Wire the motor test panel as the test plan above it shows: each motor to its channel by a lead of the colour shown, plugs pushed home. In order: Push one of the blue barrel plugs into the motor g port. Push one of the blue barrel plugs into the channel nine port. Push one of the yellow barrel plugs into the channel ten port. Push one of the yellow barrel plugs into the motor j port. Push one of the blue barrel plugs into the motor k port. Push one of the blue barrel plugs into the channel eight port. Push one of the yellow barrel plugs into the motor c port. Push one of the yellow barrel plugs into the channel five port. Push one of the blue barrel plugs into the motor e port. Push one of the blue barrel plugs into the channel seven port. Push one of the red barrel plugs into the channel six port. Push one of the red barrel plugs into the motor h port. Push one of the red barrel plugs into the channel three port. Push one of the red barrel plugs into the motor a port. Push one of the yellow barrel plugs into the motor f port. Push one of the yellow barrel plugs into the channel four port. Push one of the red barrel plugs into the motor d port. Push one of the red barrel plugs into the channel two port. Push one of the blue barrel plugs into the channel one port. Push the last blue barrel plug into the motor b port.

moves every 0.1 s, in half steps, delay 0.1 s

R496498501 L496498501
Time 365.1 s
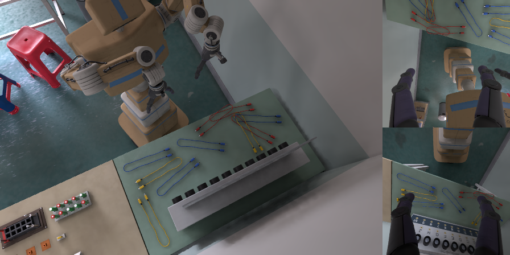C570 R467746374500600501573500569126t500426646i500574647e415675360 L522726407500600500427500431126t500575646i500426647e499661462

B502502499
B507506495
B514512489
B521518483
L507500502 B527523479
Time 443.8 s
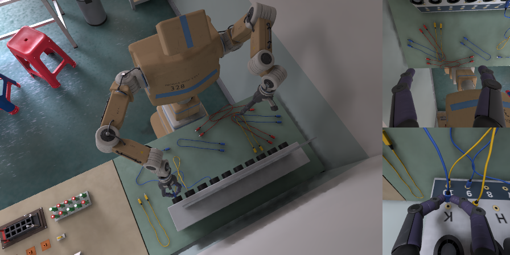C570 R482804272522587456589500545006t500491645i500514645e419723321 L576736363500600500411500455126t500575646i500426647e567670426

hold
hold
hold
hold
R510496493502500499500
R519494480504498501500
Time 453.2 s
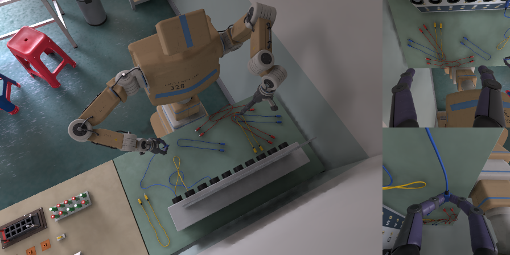C570 R467817339545587521458500591006t500489645i500512646e386733333 L576736363500600500411500455126t500575646i500426647e568670426

Rt500521489i500480488
Ri500480487
Rt500519489
Rt500516491i500477487
Ri500476487
hold
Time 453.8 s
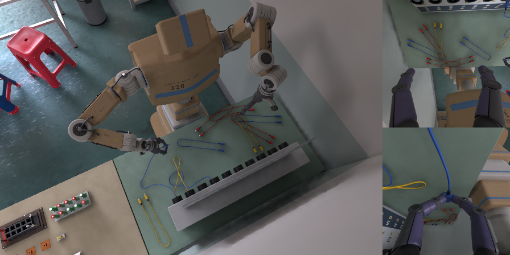C570 R467818339545587521458500591006t500493644i500515645e386733333 L576736363500600500411500455126t500575646i500426647e568670426

hold
hold
hold
R501472502
R502446499500502500500
R510434491500510500500
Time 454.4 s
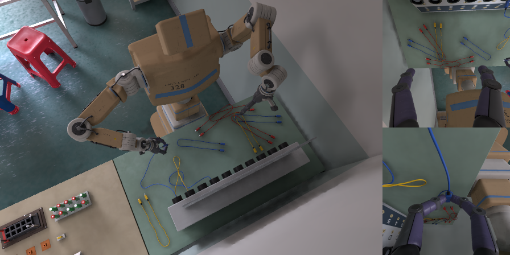C570 R467814339545587521458500591006t500493644i500515645e386733334 L576736363500600500411500455126t500575646i500426647e568670426

R522434483500520500500
R531448477500530500500
R534466474500536500500
R535482469500540500500
R536488467500540500500
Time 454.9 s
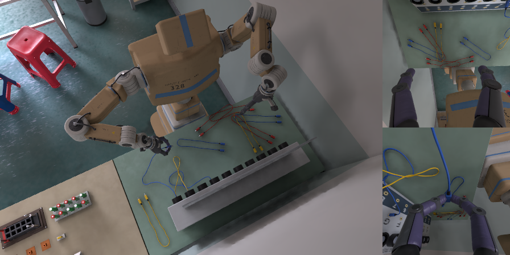C570 R474801332549587509481500598006t500493644i500515645e386728334 L576736364500600500411500455126t500575646i500426647e568670426

R535490469500538500500
R535490471500538500500
R537490470500540500500e543482477
R537488469498540501500
R537488469498540501500
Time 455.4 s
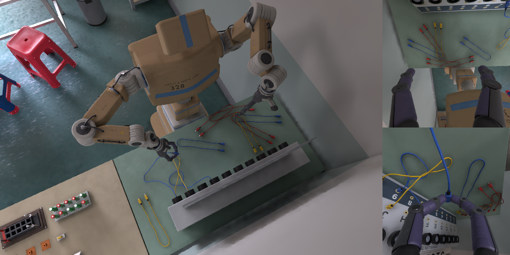C570 R483800323549587492517499598006t500493644i500515645e395724328 L576736363500600500411500455126t500575646i500426647e568670426

R537488469498540501500
R536488467500540500500
R536488467499538498500
R534488465498538501500
R536488465498540501500
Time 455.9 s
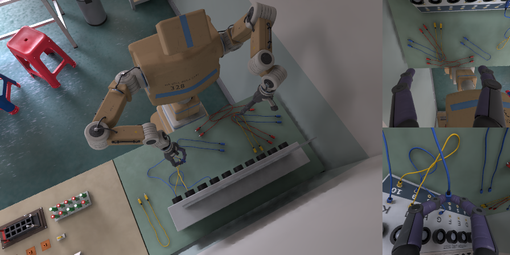C570 R493797313543587475551499586006t500493644i500515645e410720323 L576736363500600500411500455126t500575646i500426647e568670426

R538488466498540501500
R539492468500540500500e578482496
R538496466500538500500
R536502460498538501500
R535522456498536501500
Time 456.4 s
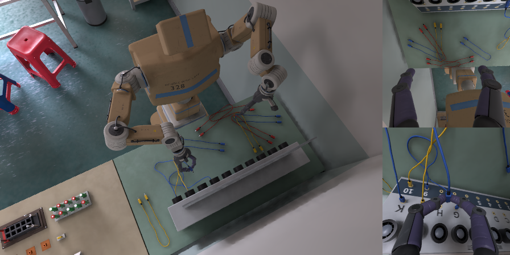C570 R503796302531587462578500562006t500493644i500515645e430716322 L576736364500600500411500455126t500575646i500426647e568670426

R533544457498530501500
R525560464498516499500
R516568470498506499500
R511568474
R510566476e519544501
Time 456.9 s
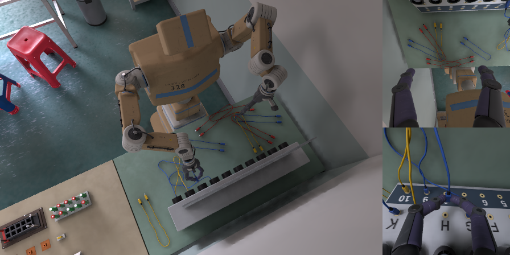C570 R510810292523587457588500547006t500493644i500515645e444724322 L576736364500600500411500455126t500575646i500426647e568670426

R509556481
R506546484
R502526491
hold
hold
